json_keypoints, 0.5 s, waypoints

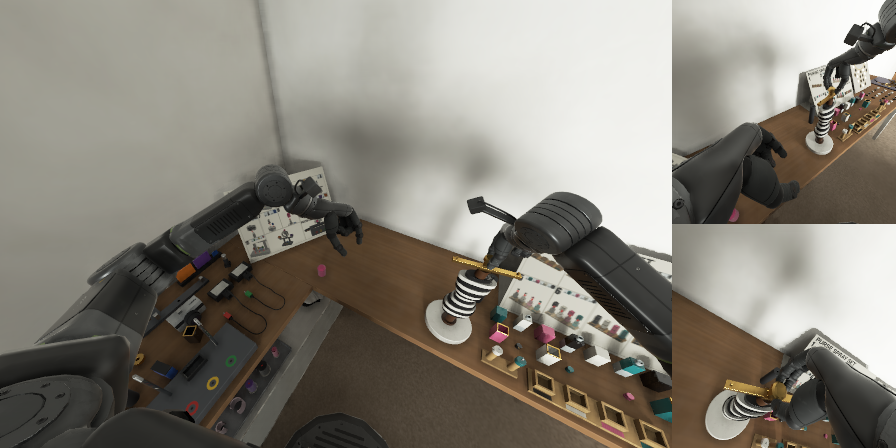R 494 -246 1085, 0 1 -100, 92 -39 0, 18, tips 15 29 124, 23 64 125, 7 60 125, -10 43 56, -22 42 51. L 433 84 1107, -28 -47 -84, -86 52 0, 23, tips 15 -21 125, 15 -73 126, 6 -43 74, -10 -40 66, -21 -39 60. Base. Head 15 42. Camera 71 23 1496, 72 20 -66, 26 -97 0
{"right": {"points": [493.8, -247.6, 1205.4, 476.5, -238.6, 1085.5, 511.8, -253.5, 1085.4], "thumb": [15.1, 28.9, 123.8], "index": [23.1, 64.1, 124.9], "middle": [6.6, 60.3, 124.6], "ring": [-10.2, 43.3, 55.5], "little": [-21.9, 41.7, 50.6]}, "left": {"points": [466.7, 139.7, 1207.5, 414.8, 94.8, 1106.8, 451.2, 72.8, 1106.8], "thumb": [15.3, -20.6, 124.8], "index": [15.0, -73.0, 125.6], "middle": [6.4, -43.3, 74.2], "ring": [-10.0, -40.3, 66.0], "little": [-21.0, -38.8, 59.6]}, "base": [0.0, 0.0, 0.000], "head": [0.264, 0.724]}

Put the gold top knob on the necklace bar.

{"right": {"points": [494.9, -245.8, 1201.4, 488.7, -236.0, 1081.4, 500.5, -256.0, 1081.4], "thumb": [17.3, 46.6, 117.9], "index": [21.3, 52.2, 121.2], "middle": [6.5, 55.9, 123.0], "ring": [-10.3, 43.6, 55.3], "little": [-21.2, 40.9, 51.2]}, "left": {"points": [467.4, 139.9, 1207.2, 415.4, 95.0, 1106.5, 451.9, 73.0, 1106.5], "thumb": [15.4, -20.1, 124.8], "index": [15.0, -72.4, 125.6], "middle": [6.4, -43.4, 74.5], "ring": [-10.0, -40.2, 65.6], "little": [-20.7, -38.7, 59.7]}, "base": [0.0, -0.1, 0.000], "head": [0.266, 0.724]}
